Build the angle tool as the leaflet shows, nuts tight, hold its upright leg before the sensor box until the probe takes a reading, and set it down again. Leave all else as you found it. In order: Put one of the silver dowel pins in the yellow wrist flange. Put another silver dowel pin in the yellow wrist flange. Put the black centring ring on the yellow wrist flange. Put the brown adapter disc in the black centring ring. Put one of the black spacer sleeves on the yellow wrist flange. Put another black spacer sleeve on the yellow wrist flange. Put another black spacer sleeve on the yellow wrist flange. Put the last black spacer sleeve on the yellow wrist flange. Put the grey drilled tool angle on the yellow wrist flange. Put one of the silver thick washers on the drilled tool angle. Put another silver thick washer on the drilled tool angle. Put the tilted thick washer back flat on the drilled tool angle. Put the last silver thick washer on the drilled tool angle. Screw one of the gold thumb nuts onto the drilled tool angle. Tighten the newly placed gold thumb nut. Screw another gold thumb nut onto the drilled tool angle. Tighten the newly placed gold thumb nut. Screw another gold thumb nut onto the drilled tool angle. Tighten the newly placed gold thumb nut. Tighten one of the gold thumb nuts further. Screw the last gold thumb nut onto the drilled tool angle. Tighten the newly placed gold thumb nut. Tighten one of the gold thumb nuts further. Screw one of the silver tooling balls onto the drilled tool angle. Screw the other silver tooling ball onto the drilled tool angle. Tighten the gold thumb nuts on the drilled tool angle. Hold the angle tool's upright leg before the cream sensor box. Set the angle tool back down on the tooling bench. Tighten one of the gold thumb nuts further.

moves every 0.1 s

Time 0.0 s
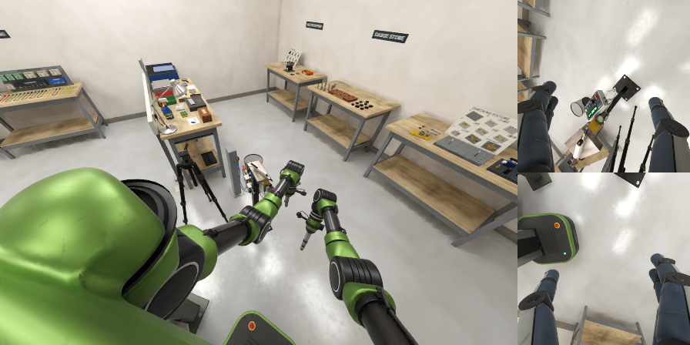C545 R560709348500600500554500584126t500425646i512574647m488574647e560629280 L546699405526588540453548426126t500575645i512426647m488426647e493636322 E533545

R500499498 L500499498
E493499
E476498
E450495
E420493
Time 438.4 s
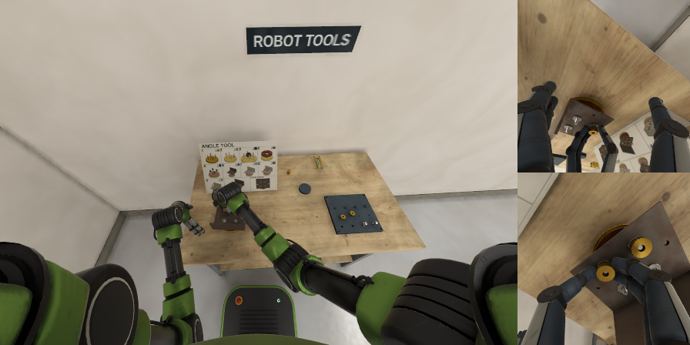C551 R455704351500600500582500442023t500480646i512520647m488520647e527649275 L422698334522597513449500586126t500575645i512426647m488426647e448658232 E500552

Rt500494500i500504500m500505500
Rm500503500
hold
hold
R501499499500499500500
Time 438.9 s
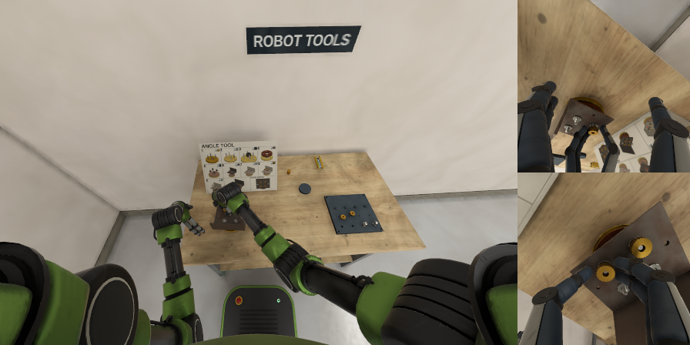C551 R455704350501600500582500443031t500475646i512524647m488524647e527649275 L422698334522597514449500586126t500575645i512426647m488426647e448658232 E500552

R502499499500493500500
R502499499500484500500
R502500498500470500500
R501500498500458500500
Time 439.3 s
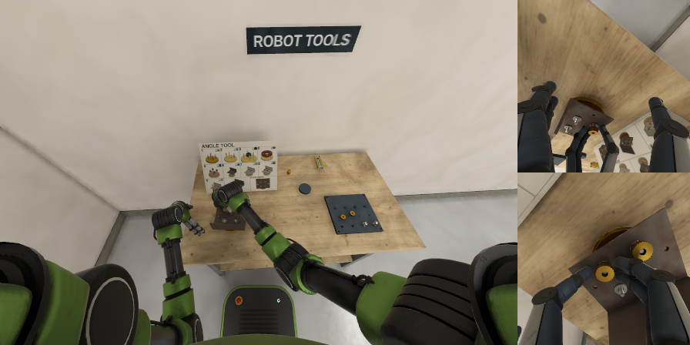C551 R456704350501600500587499450032t500475646i512524647m488524647e527648276 L422698334522597514449500586126t500575645i512426647m488426647e448658232 E500552

R500500498500446500500
R500499498499438501500
R499498499499433501500
R500498498499431501500
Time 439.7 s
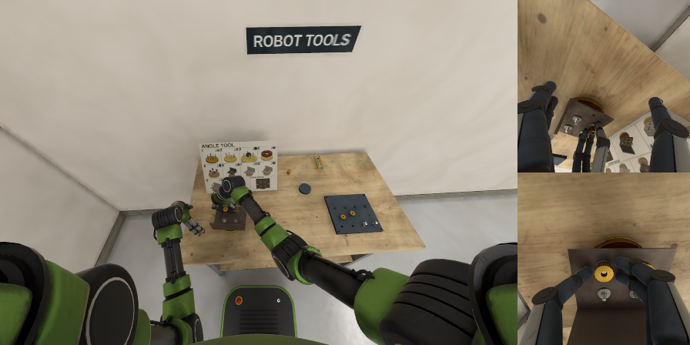C551 R456704350502600500599498515032t500475646i512524647m488524647e524644283 L422698334522597514449500586126t500575645i512426647m488426647e448658232 E500552

R500497498499430501500
R501497498499431501500
R501497497499434501500
R501498497499440500500
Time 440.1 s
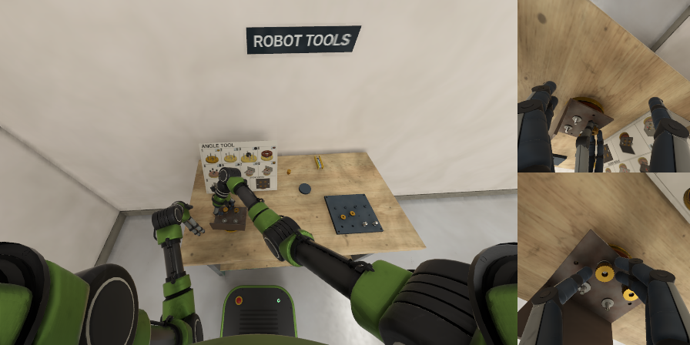C551 R456704350500600501562499578032t500475646i512524647m488524647e517635294 L422698334522597513449500586126t500575645i512426647m488426647e448658231 E500552

R501498497499452500500
R502498498499464500500
R502498498499478500500
hold
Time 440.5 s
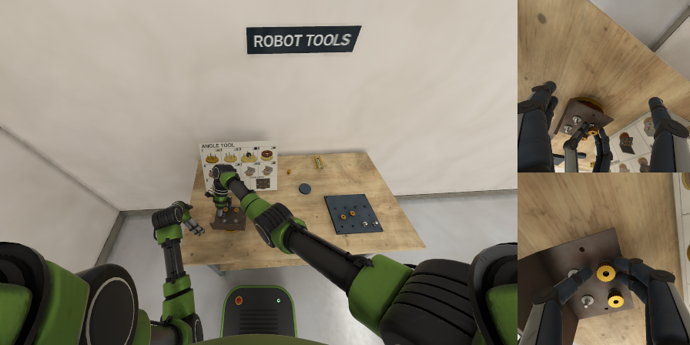C551 R456704349500600500521500598032t500475646i512524647m488524647e511626300 L422698334522597513449500586126t500575645i512426647m488426647e448658231 E500552

hold
hold
hold
Rt500505500i500496500m500495500
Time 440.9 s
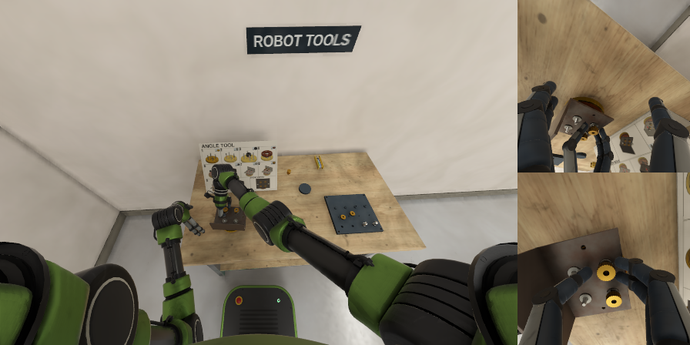C551 R456704349500600500517500598031t500475646i512524647m488524647e510625300 L422698334522597513449500586126t500575645i512426647m488426647e448658231 E500552

Rt500506500i500495500
R501499500t500506500i500495500m500495500
Rt500506500i500495500m500495500
Rt500506500i500495500m500494500
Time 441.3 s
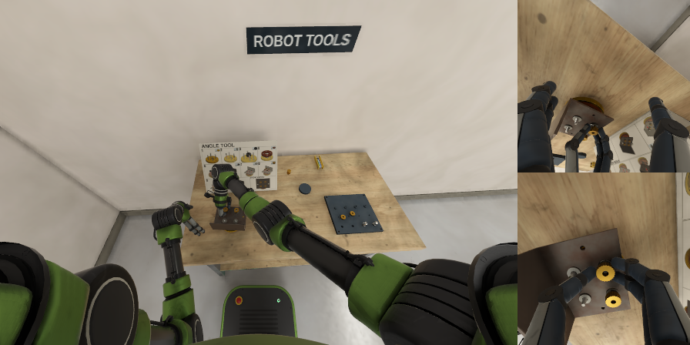C551 R456703349500600500518500598020t500482646i512519647m488519647e510624301 L422698334522597513449500586126t500575645i512426647m488426647e448658231 E500552

Rt500501500i500494500m500499500
Rt500504498i500498499m500497499
Rt500507497i500496498m500495498
R501500498500501500500t500509496i500495497m500494497
R501499498500505500500t500507497i500496498m500495498
R501499498500511500500
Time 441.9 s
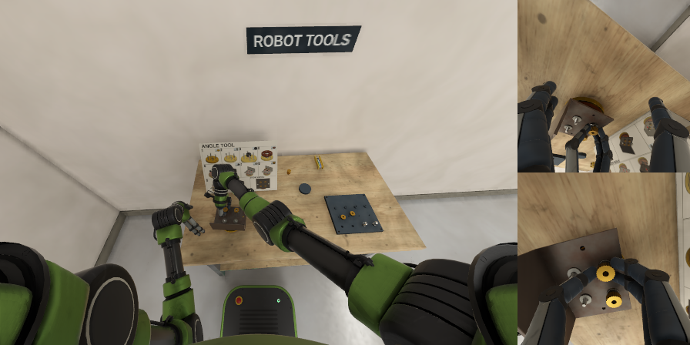C551 R456704349500600500520500598017t500483645i512518646m488518647e510625301 L422698334522597513449500586126t500575645i512426647m488426647e448658231 E500552

R500499499500521500500t500506498
R500499499501530500500
R500499500501539500500
R501498500501545501500
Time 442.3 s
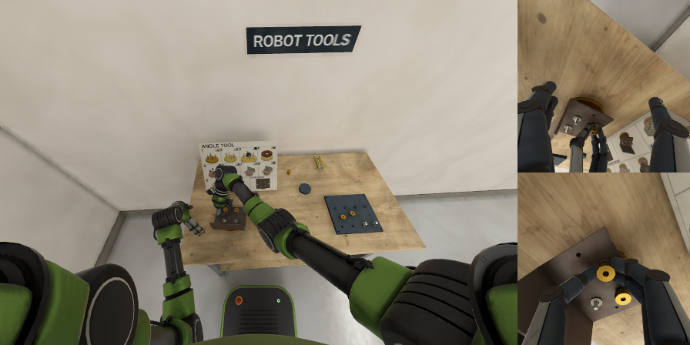C551 R455704349501600501550499587017t500483645i512518646m488518647e514630297 L422698334522597514449500586126t500575645i512426647m488426647e448658231 E500552

R501498500500549501500
R501499500500551501500
R501499500500551501500t500507497i500494498m500494498
R501499500500551501500t500508497m500493498
